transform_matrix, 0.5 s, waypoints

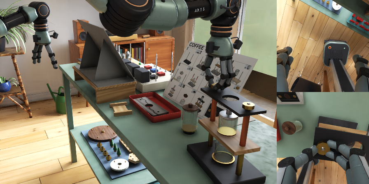R 469 -553 242, -1 0 -100, -36 -93 1, 15, tips 0 -18 144, 12 16 146, -12 12 145. L 389 239 193, 0 0 -100, 0 -100 0, 126, tips 0 75 145, 12 -74 147, -12 -74 147. Base. Camera -304 -889 525, 72 60 -36, 64 -77 0
right matrix: 0.933 -0.359 -0.011 0.469 -0.359 -0.933 -0.001 -0.553 -0.009 0.005 -1.000 0.242; gripper: 0.015; thumb: 0.000 -0.018 0.144; index: 0.012 0.016 0.146; middle: -0.012 0.012 0.145
left matrix: 1.000 0.000 -0.002 0.389 0.000 -1.000 0.002 0.239 -0.002 -0.002 -1.000 0.193; gripper: 0.126; thumb: 0.000 0.075 0.145; index: 0.012 -0.074 0.147; middle: -0.012 -0.074 0.147
base: 0.000 0.000 0.000

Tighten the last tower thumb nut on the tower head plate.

right matrix: 0.132 -0.991 0.001 0.473 -0.991 -0.132 0.007 -0.552 -0.007 -0.001 -1.000 0.242; gripper: 0.000; thumb: 0.000 0.000 0.136; index: 0.012 0.000 0.140; middle: -0.012 0.001 0.141
left matrix: 1.000 0.000 -0.002 0.390 0.000 -1.000 0.003 0.238 -0.002 -0.003 -1.000 0.193
